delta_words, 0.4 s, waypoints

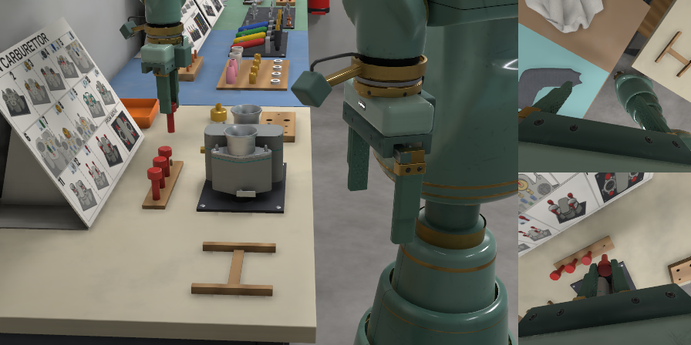R -171 395 1219, 1 100 0, 30 0 95, 24. L 120 307 620, 0 100 0, -22 0 98, 110. Base. Camera 529, 0 40 92, 100 1 0

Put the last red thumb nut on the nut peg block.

R left 3 down 35 away 1 cw 7 close 6 L right 0
